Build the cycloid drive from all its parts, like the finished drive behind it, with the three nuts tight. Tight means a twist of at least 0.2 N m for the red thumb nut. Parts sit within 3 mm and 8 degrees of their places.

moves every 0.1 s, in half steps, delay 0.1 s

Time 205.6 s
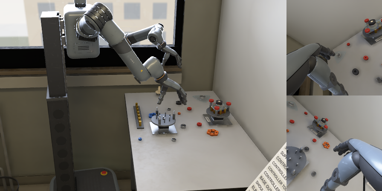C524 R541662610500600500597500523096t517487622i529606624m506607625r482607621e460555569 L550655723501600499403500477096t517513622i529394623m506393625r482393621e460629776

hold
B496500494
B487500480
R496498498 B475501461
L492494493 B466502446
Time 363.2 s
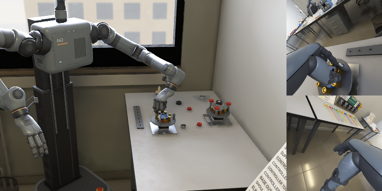C524 R396679531500600500571500429096t517487622i529606623m506607625r482607621e319572578 L530696647498600498572503569008t517471624i525436625m506457573r487460565e499637733

hold
L501498502r500500501
L501494502
L500480500
L501462504500498500500t500502500i500498500
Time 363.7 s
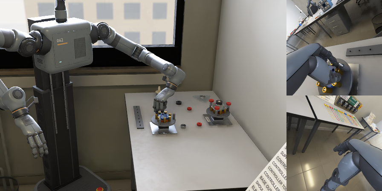C524 R396679531500600500571500429096t517487622i529606623m506607625r482607621e319572578 L530695647498600498572503569008t517471624i525436625m506457574r487460566e499637733

L514444522498478501500t500503500
L529440541500458503500
L544460560501444502500
L551484569500438500500
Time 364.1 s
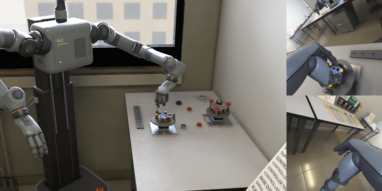C524 R396680531500600500571500429096t517487622i529606623m506607625r482607621e319572578 L533685652498600497561503580011t517473624i525434625m506457574r487460566e498633740

L548498572498436501500
L542504571498436501500
L537506568500436500500
L531508567500438500500
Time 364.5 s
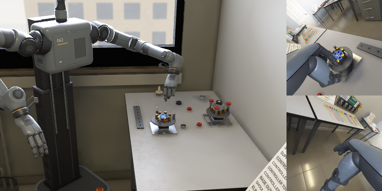C524 R396679531500600500571500429096t517487622i529606623m506607625r482607621e319572578 L543683667499600496518504598012t517474624i525434625m506457574r487460566e489628755

L527508565501438502500
L527510565501436502500
L526508563500436500500
L523508563502436499500
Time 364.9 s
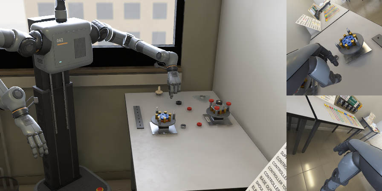C524 R396679531500600500571500429096t517487622i529606623m506607625r482607621e319572578 L549685681500600496471504596012t517474624i525434625m506457574r487460566e478626765

L522510561502436499500
L521510560500436500500
L516510561501436502500
L510510563501436502500
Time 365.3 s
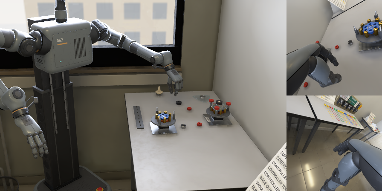C524 R396679531500600500571500429096t517487622i529606623m506607625r482607621e319572578 L554686695501600496430504571012t517474624i525434625m506457574r487460566e467628770

L506510564501436502500
L499510564501436502500
L493510563501436502500
L489512564503436500500
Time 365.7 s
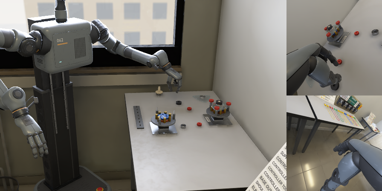C524 R396679531500600500571500429096t517487622i529606623m506607625r482607621e319572578 L555688709502600496405503531012t517474624i525434625m506457574r487460566e456638768

L486512564503436500500
L483510563502436503500e469534479
L482510565501436504500e474528480
L477512566502436503500e476528476
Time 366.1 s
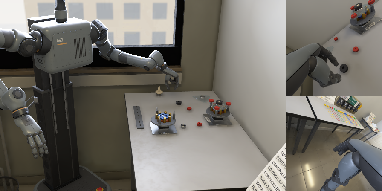C524 R396680531500600500571500429096t517487622i529606623m506607625r482607621e319572578 L552690723502600497401502484012t517474624i525434625m506457574r487460566e447646764

L471512568502436503500e476528476
L467512568502436503500e479526476
L461512571501436504500e479522476
L458512573501436504500e480520477
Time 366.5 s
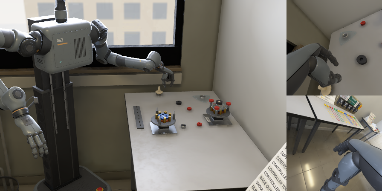C524 R396680531500600500571500429096t517487622i529606623m506607625r482607621e319572578 L546692738502600498420501441012t517474624i525434625m506457574r487460566e441651759

L455514575501438504500e480518480
L455518573501446504500
L468522553502464503500
L480524530502482503500
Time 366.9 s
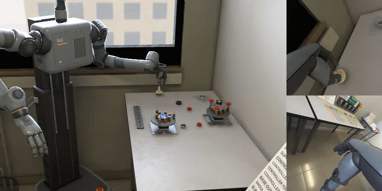C524 R396680531500600500571500429096t517487622i529606623m506607625r482607621e319572578 L537694754501600498453499412012t517474624i525434625m506457574r487460566e436655755

L491516512
hold
L499502498500500500500
hold
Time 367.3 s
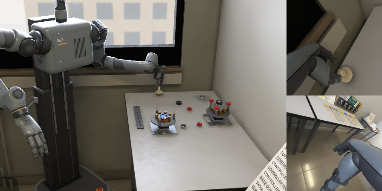C524 R396679531500600500571500429096t517487622i529606623m506607625r482607621e319572578 L534697758500600499460499408012t517474624i525434625m506457574r487460566e435655754

L500502500t500498500i500501500
L502512503
L502526506
L501530504
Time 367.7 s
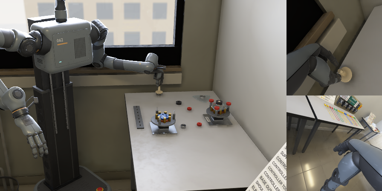C524 R396679531500600500571500429096t517487622i529606623m506607625r482607621e319572578 L534698759500600499460499408010t517472624i525435625m506457574r487460566e435655754

L501526502
L500516500
hold
hold
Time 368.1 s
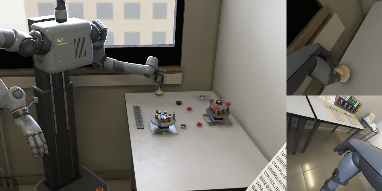C524 R396679531500600500571500429096t517487622i529606623m506607625r482607621e319572578 L534704759500600499460499408009t517472624i525435625m506457574r487460566e435656753

Lt500497500i500504500
Lt500494500i499506500
Li499506500
Lt500495500i499507500
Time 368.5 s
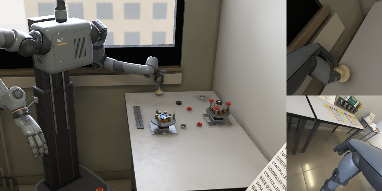C524 R396679531500600500571500429096t517487622i529606623m506607625r482607621e319572578 L534704759500600499460499408003t517468624i525440625m506457574r487460566e435656753

Lt500495500i499507500
Lt500497499i499504498
Lt501493497i500507496m500500498r500500498
Lt501492497m500500497r500500497
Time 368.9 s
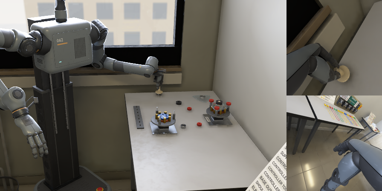C524 R396680531500600500571500429096t517487622i529606623m506607625r482607621e319572578 L534704759500600499460499408000t516467624i524443626m506457574r487460566e435656753

Lt501491498i499508498m500500497r500500497
Lt502492498i499508498m500500497r500500497
Lm500500497r500500497
hold
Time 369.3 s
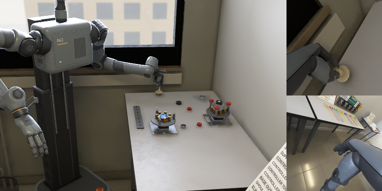C524 R396679531500600500571500429096t517487622i529606623m506607625r482607621e319572578 L534704759500600499460499408000t516465623i524443625m506457570r487460562e435656753

Li499509497m500500497r500500497
hold
L500494500
L500486500m500499498r500499499
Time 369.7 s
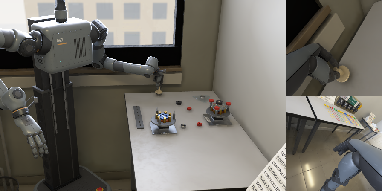C524 R396679531500600500571500429096t517487622i529606623m506607625r482607621e319572578 L534704759500600499460499408000t516465623i524443625m506456567r487460559e435656753

L500472500e501492512
L504460495500504500500
L516448475500512500500
L529444450500520500500
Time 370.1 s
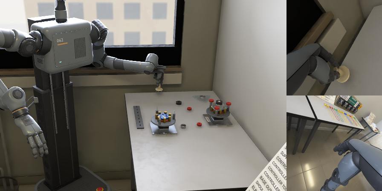C524 R396679531500600500571500429096t517487622i529606623m506607625r482607621e319572578 L535697758500600499458499409000t516465623i524443625m506455565r487459558e435655755

L542454427500528500500
L550470414500532500500e554500498
L553480408500534500500e558498496
L549482409500536500500e557498492
